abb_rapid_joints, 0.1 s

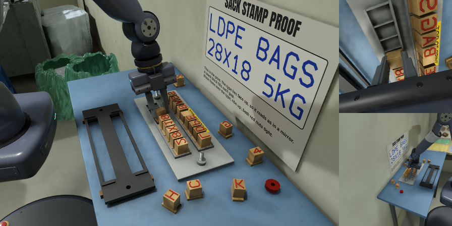R joints -9 36 105 -20 33 -76, 466 22 49, 15 -17 -97, 97 21 11, 25. Torso joints 480. Camera 387 -552 460, 15 80 -59, 98 -18 -1
MoveAbsJ [-8.9,35.9,105.2,-19.9,33.2,-76.4], vmax, fine, tool0;
g_MoveTo 25.0;
Set_torso [480.0];

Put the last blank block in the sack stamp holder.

MoveAbsJ [-9.0,36.1,105.5,-19.2,32.8,-76.8], vmax, fine, tool0;
g_MoveTo 14.0;
